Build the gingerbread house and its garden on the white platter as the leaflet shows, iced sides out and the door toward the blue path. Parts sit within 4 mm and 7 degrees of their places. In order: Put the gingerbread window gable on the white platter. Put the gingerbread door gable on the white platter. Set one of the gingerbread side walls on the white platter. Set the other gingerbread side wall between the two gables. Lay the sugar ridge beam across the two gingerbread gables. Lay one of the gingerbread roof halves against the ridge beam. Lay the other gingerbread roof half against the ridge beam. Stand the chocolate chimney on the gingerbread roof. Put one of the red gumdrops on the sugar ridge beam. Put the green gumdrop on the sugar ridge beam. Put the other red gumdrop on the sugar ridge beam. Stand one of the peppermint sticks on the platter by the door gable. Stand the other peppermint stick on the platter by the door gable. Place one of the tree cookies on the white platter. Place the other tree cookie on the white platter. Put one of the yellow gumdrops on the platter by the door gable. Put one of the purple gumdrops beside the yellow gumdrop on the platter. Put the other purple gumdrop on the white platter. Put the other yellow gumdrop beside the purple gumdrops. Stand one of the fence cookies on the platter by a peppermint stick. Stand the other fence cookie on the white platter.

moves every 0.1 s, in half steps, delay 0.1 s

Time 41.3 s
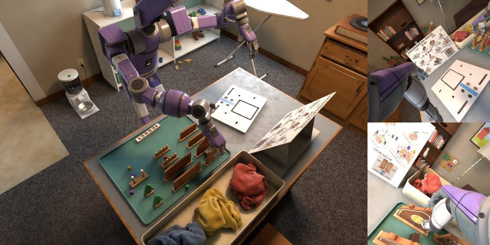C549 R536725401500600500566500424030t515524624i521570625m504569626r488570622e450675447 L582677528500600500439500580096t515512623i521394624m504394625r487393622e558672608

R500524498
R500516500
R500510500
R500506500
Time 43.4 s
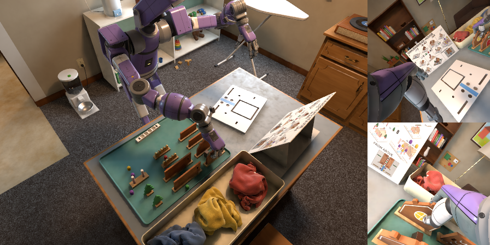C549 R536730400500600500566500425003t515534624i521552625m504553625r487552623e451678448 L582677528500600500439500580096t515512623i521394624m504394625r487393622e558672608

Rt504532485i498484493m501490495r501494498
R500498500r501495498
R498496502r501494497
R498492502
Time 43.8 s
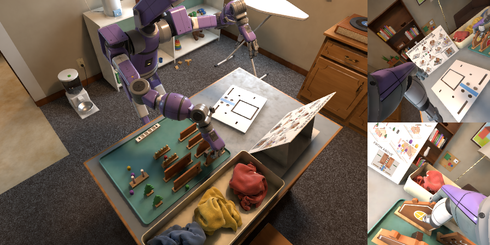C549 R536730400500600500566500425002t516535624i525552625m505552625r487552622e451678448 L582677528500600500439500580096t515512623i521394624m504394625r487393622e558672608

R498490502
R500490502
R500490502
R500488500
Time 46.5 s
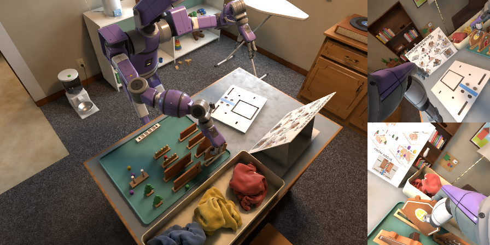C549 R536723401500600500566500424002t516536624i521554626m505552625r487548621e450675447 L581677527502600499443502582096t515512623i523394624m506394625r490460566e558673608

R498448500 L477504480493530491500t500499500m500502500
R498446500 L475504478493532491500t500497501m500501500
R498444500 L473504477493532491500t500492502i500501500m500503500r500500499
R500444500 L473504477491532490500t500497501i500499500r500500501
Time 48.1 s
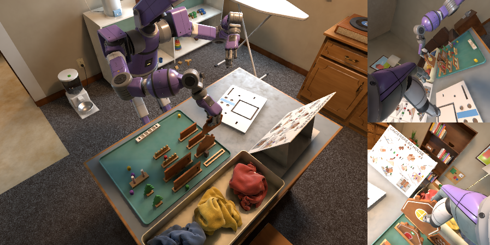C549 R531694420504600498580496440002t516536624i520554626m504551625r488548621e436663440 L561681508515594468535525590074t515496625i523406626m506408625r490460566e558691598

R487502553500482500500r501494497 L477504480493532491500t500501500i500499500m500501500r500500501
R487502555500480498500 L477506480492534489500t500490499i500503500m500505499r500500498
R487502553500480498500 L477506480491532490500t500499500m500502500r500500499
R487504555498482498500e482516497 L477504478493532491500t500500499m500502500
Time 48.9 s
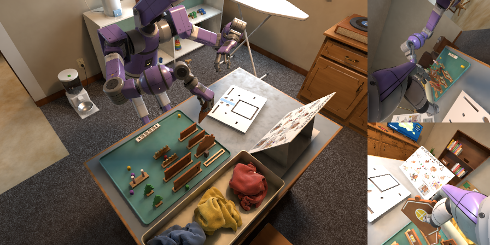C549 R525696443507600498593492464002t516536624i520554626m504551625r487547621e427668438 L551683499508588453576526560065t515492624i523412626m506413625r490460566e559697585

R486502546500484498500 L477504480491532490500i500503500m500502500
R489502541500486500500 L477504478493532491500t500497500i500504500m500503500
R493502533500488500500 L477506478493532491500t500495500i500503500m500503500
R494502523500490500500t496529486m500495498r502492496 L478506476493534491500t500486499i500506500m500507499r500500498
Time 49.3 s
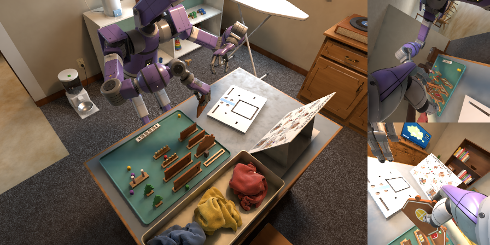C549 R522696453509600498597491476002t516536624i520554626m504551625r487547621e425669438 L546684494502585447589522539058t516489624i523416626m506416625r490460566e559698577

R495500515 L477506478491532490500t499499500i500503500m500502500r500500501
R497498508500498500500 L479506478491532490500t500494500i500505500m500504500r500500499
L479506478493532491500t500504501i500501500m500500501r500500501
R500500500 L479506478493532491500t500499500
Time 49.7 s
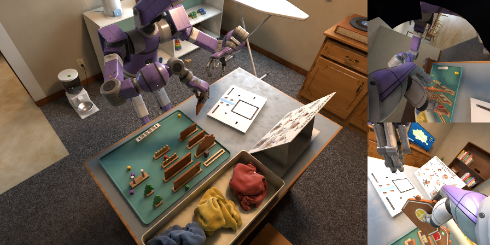C549 R521696456509600498598491480002t516536624i520554626m503551625r487547621e424669438 L541685489494581442597517514047t515483624i523421626m506421625r490460566e558699568

L477506478493532491500t500502500i500501500m500501500
L477504478491532490500t500498500
L476504476492532489500t500493499i500504499m500504499r500500499e503484466
L477506478493530491500t500499500i500501500m500501500r500500501e508474477
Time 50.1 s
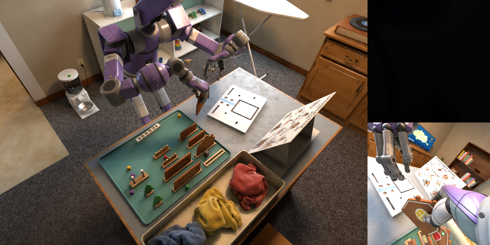C549 R521696456509600498598491480002t516536624i520554626m503551625r487547621e424669438 L536686484485579440599510489045t515483625i523422626m506422625r490460566e557698558

L481504481493528491500t500493499i500504500m500504500r500500499e509472481
R500498500500500498500 L484502483495524493500t500501500i500501500m500502500r500500501
L488504484495520495500t500497500i500502500r500500499
L490502488497514495500t500502500i500501500m500501500r500500501e501490484
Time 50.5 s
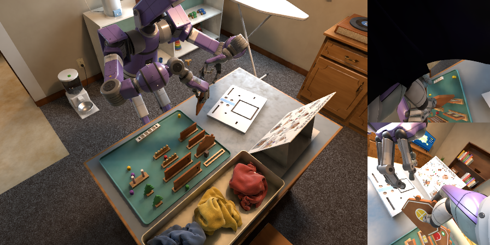C549 R521696457509600498598491480002t516536624i520554626m503551625r487547621e424670438 L531687480478577441595503469036t515477624i523426625m506426625r490460566e559693553

L493502493499508496500
L498500498498504498500t500502500e504490503
Rt495529486m501496498r503492495
L500500500
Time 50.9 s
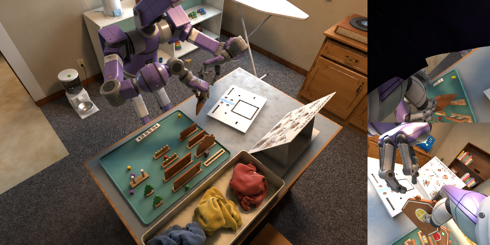C549 R521696456510600498598490480002t516536624i520554626m503551625r487547621e424670438 L530687478475577441592500461037t515479624i523427625m506427625r490460566e559692551

hold
Rr500494495
L500502500
L499504496
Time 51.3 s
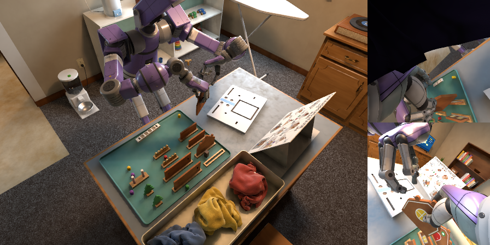C549 R521696456510600498598490480002t516536624i520554626m504551625r489547620e424670438 L530687478475577441592500461037t515479624i523427625m506427625r490460566e559691551

L497508491500502500500t500498500i500501500m500501500r500500499
L496514487t500493499i500503499m500503499r500500498
L493522483500504500500t500499500i500501500m500501500r500500499
L491526478498504500500t500493499i500504499m500504499r500500499
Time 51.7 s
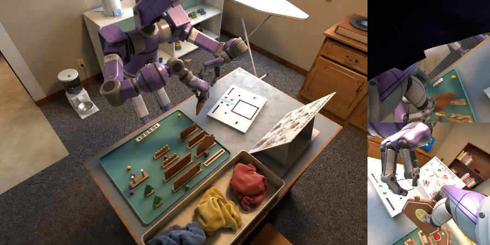C549 R521696456510600498598490480002t515536624i520554626m504552625r488548620e424669438 L529689476475577441592500461034t515477624i523428625m506428625r490460566e558692550

L492526476498504500500t500501501i500500501m500501501r500500501
L493526479498504498500t500498500i500501500m500501500
L495522483t500493499i500503500m500503500r500500498
L496516485500502500500t500499500i500501500m500501500r500500501
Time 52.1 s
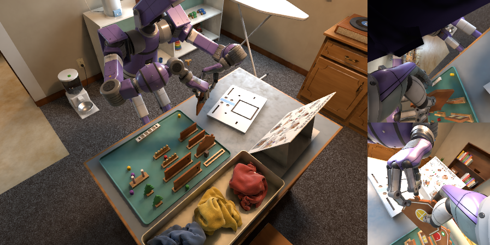C549 R521696456510600498598490480002t515536624i520554626m504552625r488548620e424669438 L527695471473576441591499458030t515474624i523429625m506430625r490460566e556694547

L496512489t500503500i500501500r500500501
L497508493t500506501
L499504496
L500502498
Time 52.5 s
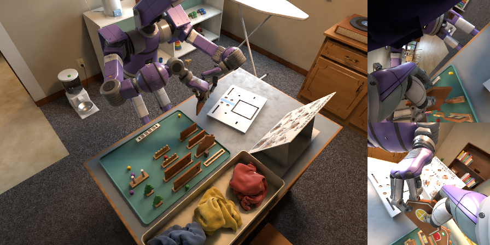C549 R521696456510600498598490480002t515536624i520554626m504552625r488548620e424669438 L527698469473576441590499457027t515473624i523431625m506431625r490460566e555695545

hold
Lt500497500i500502500m500502500
Lt500495500i500504500m500504500
Lt500495500m500505500
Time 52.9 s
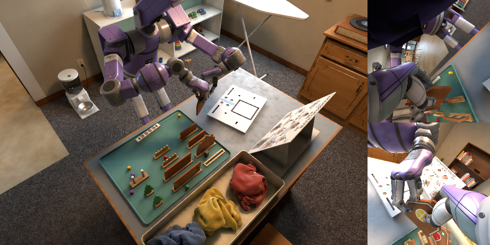C549 R521696456510600498598490480002t515536624i520554626m504552625r488548620e424669438 L527698469473576441590499457027t515474624i523432625m506432625r490460566e555695545

Lt500495500i500504500m500505500
Lt500496500i500504500m500505500
Lt500496500i500504500m500505500
Lt500496500i500504500m500505500
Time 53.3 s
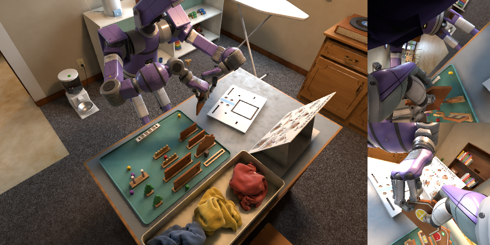C549 R521696456510600498598490480002t515536624i520554626m504552625r488548620e424669438 L527698469473576441590499457015t515468624i523437625m506439625r490460566e555695545

Lt500496500i500504500m500505500
Lt500496500i500504500m500505500
Lt500496500i500504500m500505500
R500500500 Lt500496500i500505500m500499500
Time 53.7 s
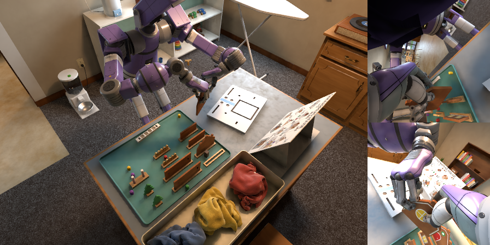C549 R521696456510600498598490480002t515536624i520554626m504552625r488548620e424669438 L527698469473576441590499457007t516464625i523442625m506443626r490460566e555695545

Lt499500500i500505500m500499499
Lt500494498i500502499m500505498
Lt501481493i498508497m499511496r500500497
Rt494528487 Lt503470486i497513494m499516493
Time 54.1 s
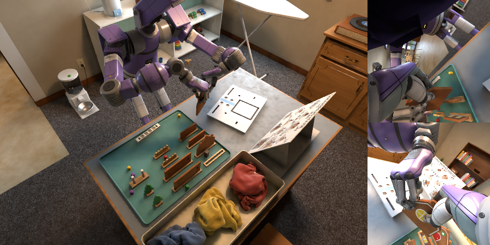C549 R521696456510600498598490480002t515536624i520554626m504552625r488547619e424670438 L527698469473576441590499457005t515464625i524444626m507444625r490460566e555695545

Lt504468484i497515493m498516491r500500497
Lt504468484i497515493m498517491r500500497
Rt497521492i500485494m500497499r501496498 Lr500500497
Rt498508497i500495498m500499499r500499499 Lr500500497
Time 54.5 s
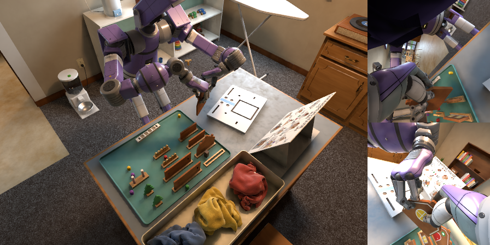C549 R521696456510600498598490480002t515536624i520554626m504551625r488547619e424670438 L527698469473576441590499457002t516462624i524445625m508445625r490460562e555695545

R500500500t500499500i499501500m500501500r500501500 Lt504469485r500499497
Ri499501500m500501500r500501500
Rt499499500i499502500m500502500r500502500 Lr500499497
Rt499498500i500502500m500503500r500502500
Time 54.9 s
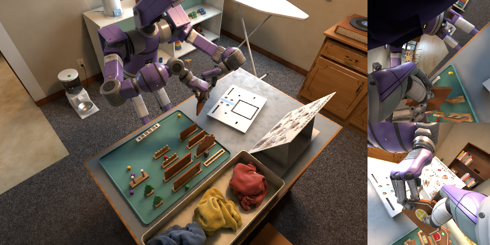C549 R521696456510600498598490480006t516534624i520556626m504553626r487549620e424670438 L527698469473576441590499457002t515462624i524445625m505445626r490459559e555695545

Rt499495500i500506500m500508500r500508500
Rt500490500i500511499m500512500r500514501 Lr500499499
Rt500490500i500512500m500512500
Rt500494500i501508500m500510500r500511501
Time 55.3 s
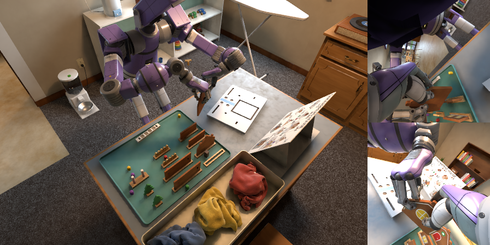C549 R521696456510600498598490480022t515527624i520564625m504563625r487560620e424670438 L527698469473576441590499457002t515462624i524445625m505445626r490458556e555695545

Rt500498500m500505500r500508501
hold
hold
hold
R500498500
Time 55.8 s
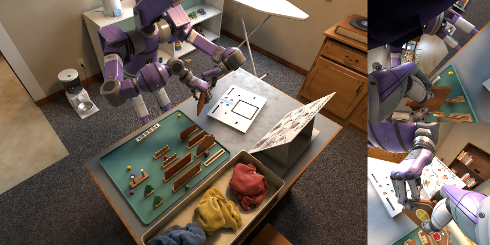C549 R521696456510600498598490480032t515523624i521570626m504570625r487570622e424670438 L527698469473576441590499457002t515462624i524445625m505445626r490458556e555695545

R497492493
R494482487i500501500m500501500r500501500
R490468474
R486454463t500499500i500501500m500502500r500502500
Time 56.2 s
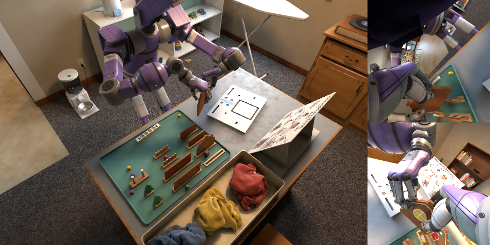C549 R520694454510600498598490480032t515523624i521571626m504570625r487570622e423669437 L527698469473576441590499457002t515462624i524445625m505445626r490458556e555695545

R475448457500502502500
R461450453500508502500t500498500i500501500r500502500
R440468460502514502500m500501500
R420484469501518504500i500502500m500501500
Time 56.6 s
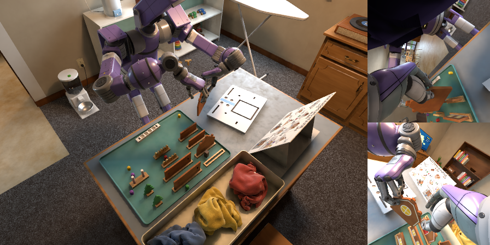C549 R515684446509600498597491478034t515522624i521571626m504572626r487572622e418664437 L527698469473576441590499457002t515462624i524445625m505445626r490458556e555695545

R413496476501520504500t500499500 Li497516493m500518490r500499499
R413498474503520505500t500499500m500501500r500501500
R413500474503520505500t500499500
R413502474503522507500t500498500i500501500m500501500r500502500
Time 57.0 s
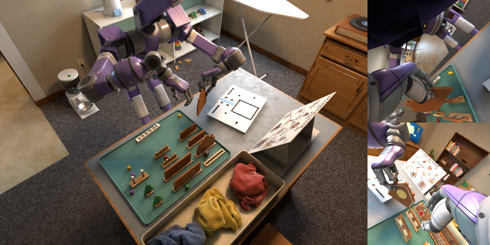C549 R495682439506600499593494463037t515521624i521573626m504573626r487573622e403663437 L527698469473576441590499457002t515462624i526446625m504445626r490457555e555695545

R413500474501522506500
R417500474501520504500m500501500
R421500475501520504500
R427500476503518505500i500501500m500501500
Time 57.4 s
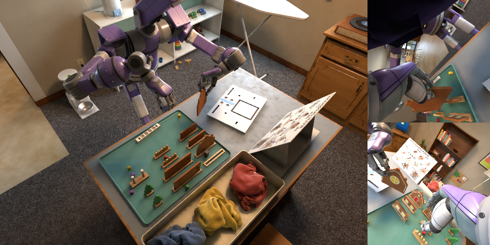C549 R477682434503600499586497449040t515519624i521574626m504574626r487575622e387663441 L527698469473576441590499457002t515462624i526446625m504446626r490457555e555695545

R440498482503514505500
R456498487501510504500
R471498491500508502500 Lt504469485i494516492
R481500493
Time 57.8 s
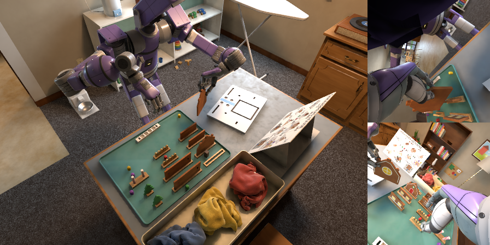C549 R465682430500600500580500440040t515519624i521575626m504575626r487575622e376662445 L527698469473576441590499457002t515462624i526446625m504446626r490457555e555695545

R490500496
hold
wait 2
L502500500500498500500
L506502503500492500500
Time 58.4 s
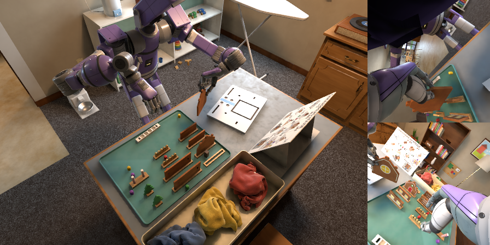C549 R463682430500600500580500439040t515519624i521575626m504575626r487575622e374662447 L527698469473576441590499457002t515463624i525446625m504446625r490457555e555695545

L513502504500484500500
L517502507500476500500
L519502507500470502500
L521504507498466502500
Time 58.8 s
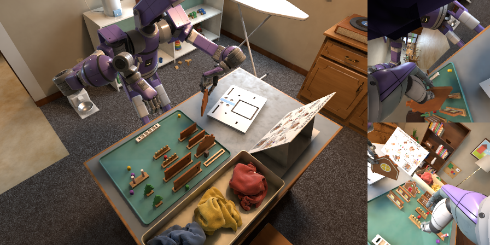C549 R463682430500600500580500439040t515519624i521575626m504575626r487575622e374662447 L530698470481576438595499470002t515463624i525446625m504446625r490457555e556696549

L523504508498466502500m500518489
L523504508500466502500
L523504508500466502500
L523504506500466500500i494517492m498515491e507502542
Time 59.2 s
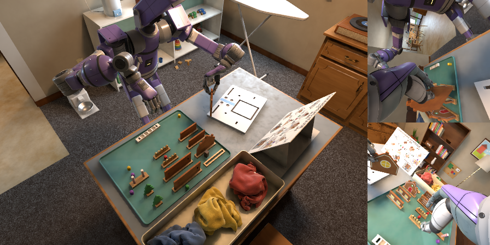C549 R463682430500600500580500439040t515519624i521575626m504575626r487575622e374662447 L535699471497576435600500495002t516463624i525446625m508446625r490457555e557699558

Re500492498 L523504506500466500500
L523504506500466502500
R500498500500502500500 L523504506498466502500i492516492m500518489
L523504506498464502500
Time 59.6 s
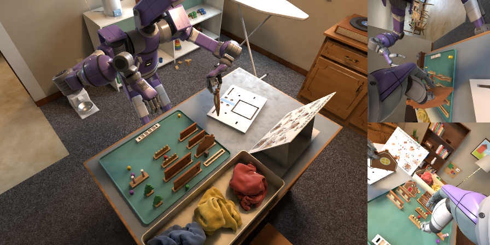C549 R463682430500600500580500439040t515519624i521575626m504575626r487575622e374662447 L541700472512576436598501520002t515464625i527449624m503446625r490457555e558699566

L523504506500464502500
L521502506500466502500i497514493m498514492
L524502504500466500500i498513493m498512493
L522504504500466500500
